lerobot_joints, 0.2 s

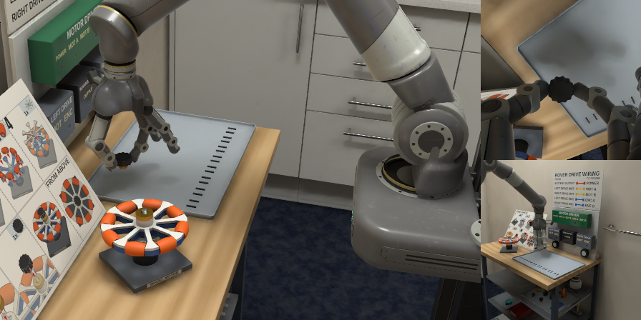R joints -1 31 -9 98 -10 60 102, 620 -62 887, 0 0 -100, -63 -77 0, 29, tips 0 -27 175, 30 103 173, 0 25 178, -30 103 173. Torso joints 681. Camera 221 1160 1640, 12 -85 -51, -99 -16 5
{"j1.pos": -1.0, "j2.pos": 30.9, "j3.pos": -9.3, "j4.pos": 98.1, "j5.pos": -10.3, "j6.pos": 60.0, "j7.pos": 102.4, "grip.pos": 19, "thumb_x.pos": 0.0, "thumb_y.pos": -27.4, "thumb_z.pos": 175.5, "index_x.pos": 30.3, "index_y.pos": 103.0, "index_z.pos": 172.5, "middle_x.pos": 0.0, "middle_y.pos": 25.0, "middle_z.pos": 177.6, "ring_x.pos": -30.3, "ring_y.pos": 103.0, "ring_z.pos": 172.6, "t1.pos": 680.7}

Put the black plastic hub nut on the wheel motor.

{"j1.pos": 2.0, "j2.pos": 27.4, "j3.pos": -5.0, "j4.pos": 101.4, "j5.pos": -13.3, "j6.pos": 59.8, "j7.pos": 84.5, "grip.pos": 10, "thumb_x.pos": 0.0, "thumb_y.pos": -16.5, "thumb_z.pos": 172.1, "index_x.pos": 30.3, "index_y.pos": 97.3, "index_z.pos": 175.0, "middle_x.pos": 0.0, "middle_y.pos": 8.5, "middle_z.pos": 172.3, "ring_x.pos": -30.3, "ring_y.pos": 97.2, "ring_z.pos": 175.0, "t1.pos": 680.7}
